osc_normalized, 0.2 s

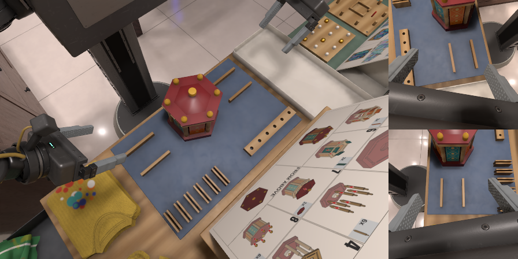R 426 -250 268, 0 67 -74, 97 17 15, 109. L 474 287 255, -11 -63 -77, -93 34 -14, 109. Base. Camera 666 -186 703, -28 23 -93, 67 74 -1

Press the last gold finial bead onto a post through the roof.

done
